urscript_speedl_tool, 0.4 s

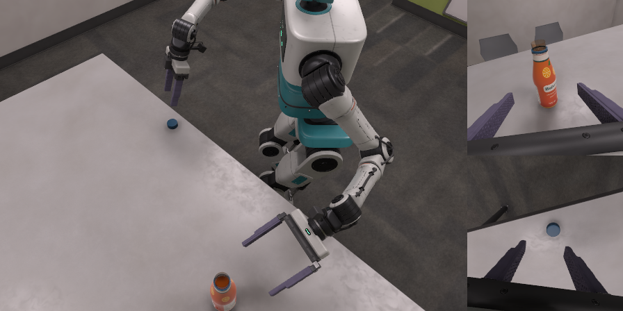R -235 862 878, -29 95 -16, 38 -4 -92, 77. L 67 848 248, -81 41 -42, -46 0 89, 128. Camera 996, 0 82 57, 100 0 0

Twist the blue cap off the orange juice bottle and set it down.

speedl(in_tool([0.002, -0.003, -0.003, 0.00, -0.02, 0.00]), a=5) # right
rq_move(102) # right
speedl(in_tool([0.001, 0.000, -0.002, 0.00, 0.00, 0.00]), a=5) # left
rq_move(0) # left
